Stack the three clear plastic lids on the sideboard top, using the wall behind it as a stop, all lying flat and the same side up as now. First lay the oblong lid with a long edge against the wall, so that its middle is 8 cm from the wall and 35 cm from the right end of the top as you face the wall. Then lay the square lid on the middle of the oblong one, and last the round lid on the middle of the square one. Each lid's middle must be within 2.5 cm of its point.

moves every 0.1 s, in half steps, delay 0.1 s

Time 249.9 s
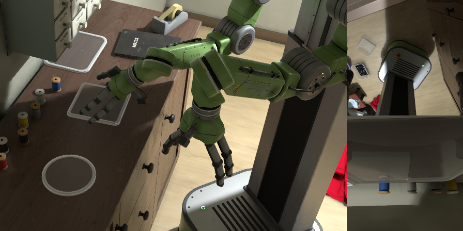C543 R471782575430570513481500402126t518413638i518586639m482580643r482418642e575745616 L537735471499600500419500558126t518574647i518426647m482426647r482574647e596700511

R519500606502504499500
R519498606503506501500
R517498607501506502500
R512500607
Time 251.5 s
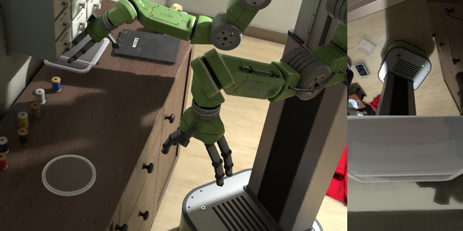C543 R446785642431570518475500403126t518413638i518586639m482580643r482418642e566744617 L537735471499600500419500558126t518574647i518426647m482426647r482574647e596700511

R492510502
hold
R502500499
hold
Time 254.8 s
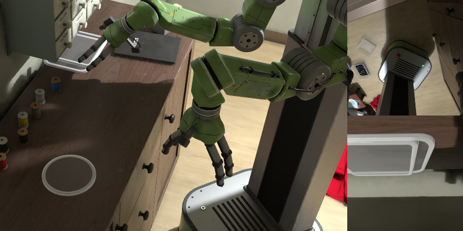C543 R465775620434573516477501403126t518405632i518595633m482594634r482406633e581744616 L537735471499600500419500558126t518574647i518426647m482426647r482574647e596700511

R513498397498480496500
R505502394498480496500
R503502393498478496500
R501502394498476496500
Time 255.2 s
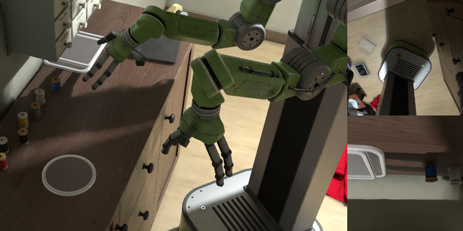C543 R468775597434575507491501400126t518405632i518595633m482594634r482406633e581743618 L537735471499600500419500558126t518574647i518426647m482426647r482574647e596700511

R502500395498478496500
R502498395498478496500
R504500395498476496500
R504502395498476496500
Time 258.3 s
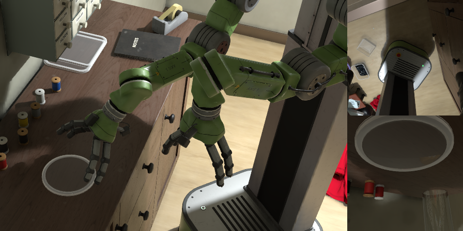C543 R464780505443576467551501414126t518410636i518591636m482590637r482410636e549735585 L537735470499600500419500558126t518574647i518426647m482426647r482574647e597700511

R479532492495500509500t500509505i500484508m500482509r500516508
R490526498t500502501i500497502m500497502r500503502
R498520501t500507504i500489505m500489504r500511505
R502510504498500501500t500496498i500507496m500509495r500493496
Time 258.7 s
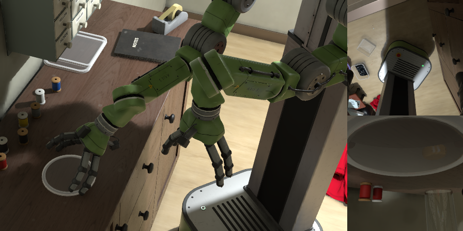C543 R458787502438570465550501413126t518417640i518580642m482578643r482420642e546734582 L537735470499600500419500558126t518574647i518426647m482426647r482574647e597700511

Ri500507497
hold
Rr500496498
Rt500505504i500497502m500499502r500499501
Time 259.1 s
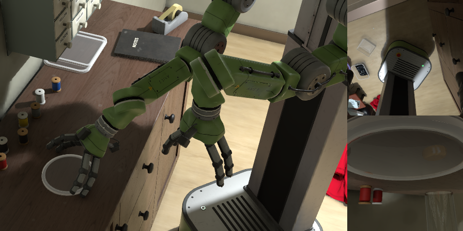C543 R458788503438570465550501413126t518413638i518587639m482585639r482415639e547734583 L537735470499600500419500558126t518574647i518426647m482426647r482574647e597700511

Rt500508505i500491505m500492505r500506504
Rt500512507i500488507m500488507r500511507
Rt500504503i500495503m500493504r500511507
Rt500502501i500496502m500495502r500504502
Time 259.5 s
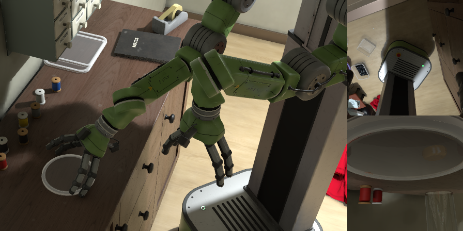C543 R458788503438570465550501413126t518422644i518579644m482578644r482420643e547734583 L537735470499600500419500558126t518574647i518426647m482426647r482574647e597700511

Rt500501500i500496502m500497501r500504502
Rt500502501
R501500502t500503502m500499501
Rt500501501m500492503r500502501
Rt500502500i500496501m500491503r500503501
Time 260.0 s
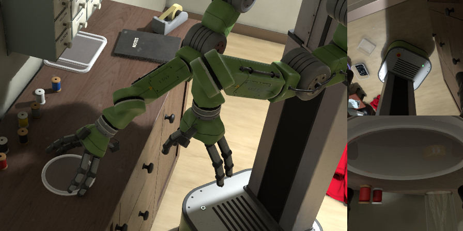C543 R458788502438570465550501413126t518422645i518578645m482575645r482425646e547734583 L537735470499600500419500558126t518574647i518426647m482426647r482574647e597700511

Rt500505501i500493503m500489502r500505502
Rm500494501
R501498502t501504502i500494503r500502501
R501496502i500493503m500499499
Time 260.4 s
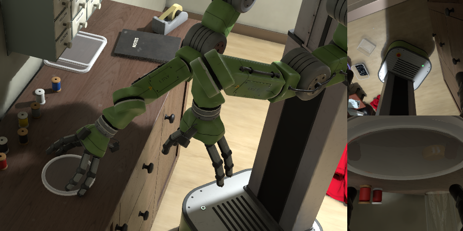C543 R458788502438570464550500413126t518424645i518577645m482564648r482430648e546734583 L537735470499600500419500558126t518574647i518426647m482426647r482574647e597700511

R502488504i500494503m500500499
R503480507i500495502m500501499
R508472521i500496502r500499500
R512470541m500502500
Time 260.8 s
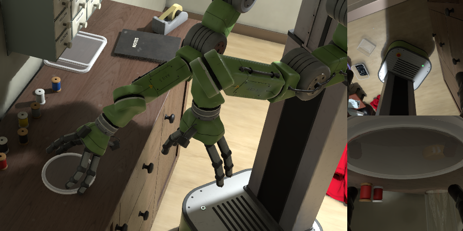C543 R458785503438570465550501413126t519423645i518577645m482564647r482430648e548735585 L537735470499600500419500558126t518574647i518426647m482426647r482574647e597700511

R518478567500506500500t499503502
R519486588500512500500
R518492600500516500500
R520496603500518500500t500503501
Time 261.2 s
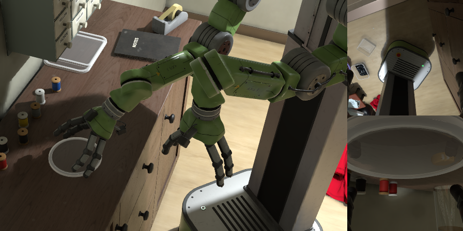C543 R462781519436570468545500411126t518423646i518577645m482565647r482428648e556741596 L537735471499600500419500558126t518574647i518426647m482426647r482574647e597700511

R521498607500520500500
R521498607501520502500r500499500
R519500606501520502500t500502501
R518500604500520500500
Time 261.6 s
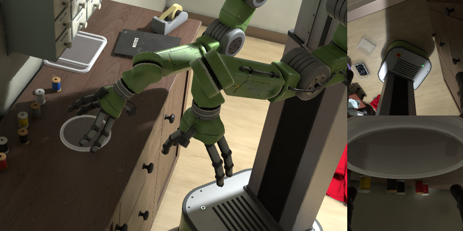C543 R466781539433570476534500406126t518424646i518577645m482565647r482428648e564743606 L537735471499600500419500558126t518574647i518426647m482426647r482574647e596700511

R520498603500520500500
R520498605501520502500
R522500609503520501500
R523500611503520501500
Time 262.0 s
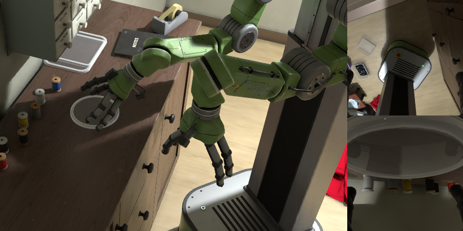C543 R470780562430570485521500402126t518423646i518577646m482565647r482427648e576744616 L537735471499600500419500558126t518574647i518426647m482426647r482574647e596700511

R520502610500520500500
R517502607500520500500
R518502604501520502500
R520502603503520501500
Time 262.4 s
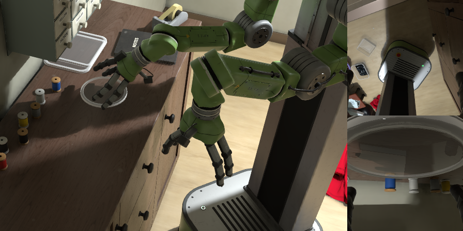C543 R474781586429570495507500400126t518423646i518577646m482565647r482427648e588743622 L537735471499600500419500558126t518574647i518426647m482426647r482574647e596700511

R517500607503522501500
R510498610501522502500
R492500605500522500500
R473502599502522499500
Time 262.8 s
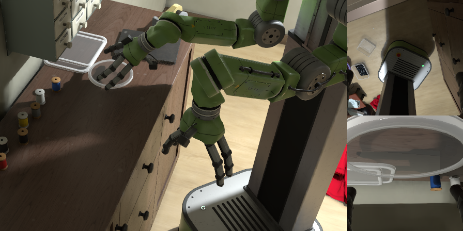C543 R477781609429570505493500400126t518423646i518577646m482565647r482427648e597741620 L537735471499600500419500558126t518574647i518426647m482426647r482574647e596700511

R456502591503522501500
R445502585503520501500
R437500578502518499500
R432498567500516500500
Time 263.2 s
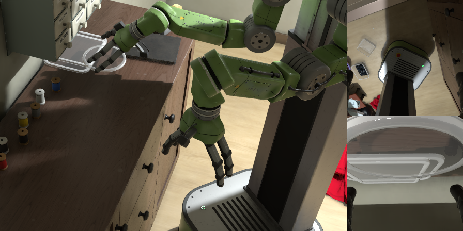C543 R468781628430570516478500402126t518423646i518576646m482565647r482427648e588743615 L537735471499600500419500558126t518574647i518426647m482426647r482574647e596700511

R433498551500512500500
R436498537
R440500523
R447504518501502502500
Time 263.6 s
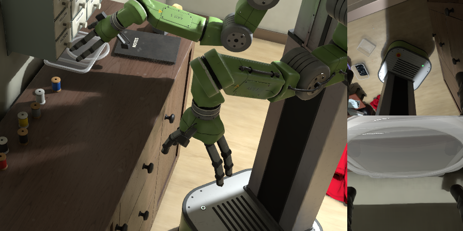C543 R452782640432570521470500404126t518423646i518576646m482565647r482427648e569744617 L537735471499600500419500558126t518574647i518426647m482426647r482574647e596700511

R466510512
R485512505
R496506502
hold
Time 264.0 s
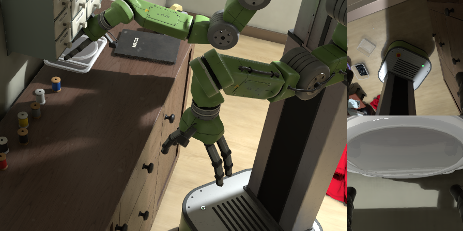C543 R445784642432570522470500405126t518423646i518576646m482565647r482427648e564744617 L537735471499600500419500558126t518574647i518426647m482426647r482574647e596700511

R502500499
hold
hold
hold
Rt500501501i500498501
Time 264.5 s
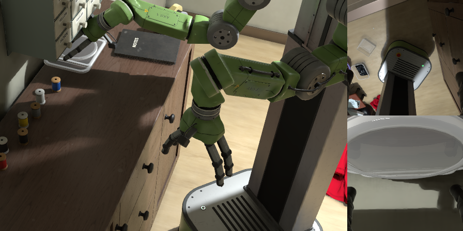C543 R445784642432570522470500405126t518422646i518577646m482565647r482427648e564744618 L537735471499600500419500558126t518574647i518426647m482426647r482574647e596700511

R503498501t500501500i500499500
Rt500499499i500501499m500501500r500499499
Rt500498499i500502499m500502500r500498499
Rt500497498i500503498m500503500r500497498
Rt500497498i500503498m500503500r500496498
Rt500494496i500507496m500514495r500491495
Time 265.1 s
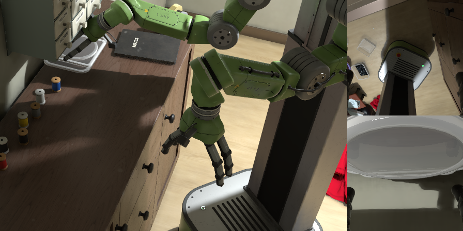C543 R445784642432570522470500405126t518420644i518579644m482569647r482425646e564744618 L537735471499600500419500558126t518574647i518426647m482426647r482574647e596700511

Rt500490492i500511492m500519490r500486491
Rt501490492i500511492m500519489r500486490
hold
Rt500498498
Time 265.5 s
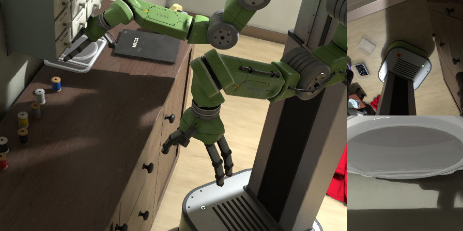C543 R445784642432570522470500405126t518410636i518589637m482587638r482412638e564744618 L537735471499600500419500558126t518574647i518426647m482426647r482574647e596700511

Ri500501499m500503498r500498499
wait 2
R503496501
hold
R508490498
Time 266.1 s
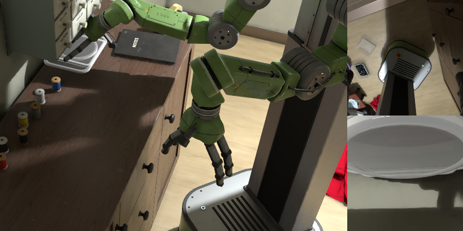C543 R445784643432570522470500405126t518409635i518591635m482591635r482409636e564744618 L537735471499600500419500558126t518574647i518426647m482426647r482574647e596700511

R517482494
R532474487
R551466476499502498500
R569466463498506496500
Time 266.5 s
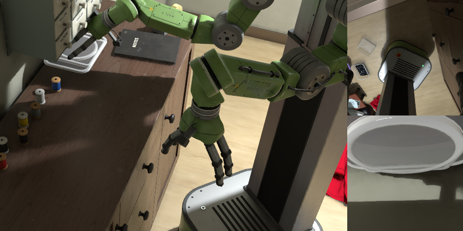C543 R450780640432570522470500405126t518409635i518591635m482591635r482409636e567744617 L537735471499600500419500558126t518574647i518426647m482426647r482574647e596700511

R581466456500508496500
R585468449498510492500
R585470445496512491500
R581472442495514489500
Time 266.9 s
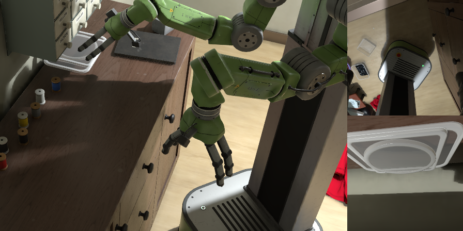C543 R468772630437573525463501407126t518409635i518591635m482591635r482409636e581743616 L537735471499600500419500558126t518574647i518426647m482426647r482574647e596700511

R578474439493516486500
R567476445493516486500
R554480455492514488500
R535488470494510492500
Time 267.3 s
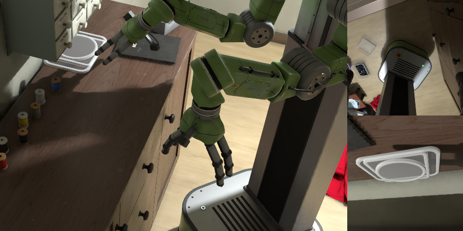C543 R483767618446579529453500412126t518409635i518591635m482591635r482409636e588741619 L537735471499600500419500558126t518574647i518426647m482426647r482574647e596700511

R515494489
hold
hold
hold
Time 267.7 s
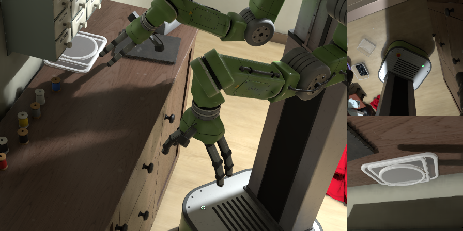C543 R486766616449581529450500413126t518409635i518591635m482591635r482409636e587740620 L537735471499600500419500558126t518574647i518426647m482426647r482574647e596700511

hold
hold
hold
hold
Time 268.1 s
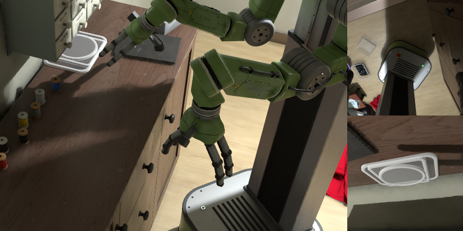C543 R486766616450581529450500413126t518409635i518591635m482591635r482409636e587740620 L537735471499600500419500558126t518574647i518426647m482426647r482574647e596700511

hold
hold
hold
hold
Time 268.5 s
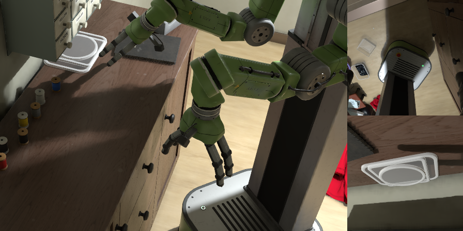C543 R486766616450581529450500413126t518409635i518591635m482591635r482409636e587740620 L537735471499600500419500558126t518574647i518426647m482426647r482574647e596700511

done
